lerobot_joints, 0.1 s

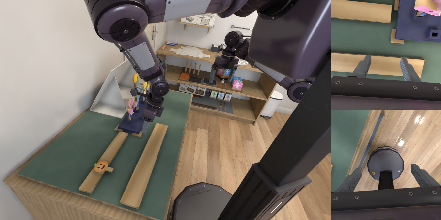R joints 0 0 -32 114 1 -114 31, 374 -36 1039, 0 0 -100, 0 -100 0, 110. L joints -35 78 -15 116 -41 -39 156, 248 393 900, 9 15 -98, 84 -54 0, 64. Torso joints 922. Base. Camera -295 553 1383, 75 -33 -57, -33 -94 11
{"right_j1.pos": -0.2, "right_j2.pos": 0.4, "right_j3.pos": -32.0, "right_j4.pos": 114.1, "right_j5.pos": 0.6, "right_j6.pos": -113.6, "right_j7.pos": 31.5, "right_grip.pos": 100, "left_j1.pos": -35.4, "left_j2.pos": 77.8, "left_j3.pos": -15.1, "left_j4.pos": 116.3, "left_j5.pos": -40.6, "left_j6.pos": -39.5, "left_j7.pos": 156.0, "left_grip.pos": 58, "t1.pos": 921.8, "forward.pos": 0.0, "left.pos": 0.0, "turn_left.pos": 0.0}

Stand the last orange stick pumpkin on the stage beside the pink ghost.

{"right_j1.pos": -0.3, "right_j2.pos": 0.4, "right_j3.pos": -31.9, "right_j4.pos": 113.9, "right_j5.pos": 0.6, "right_j6.pos": -113.5, "right_j7.pos": 31.3, "right_grip.pos": 100, "left_j1.pos": -46.7, "left_j2.pos": 95.1, "left_j3.pos": -17.2, "left_j4.pos": 114.1, "left_j5.pos": -26.7, "left_j6.pos": -21.4, "left_j7.pos": 161.4, "left_grip.pos": 58, "t1.pos": 922.8, "forward.pos": 0.1, "left.pos": 0.1, "turn_left.pos": 0.0}
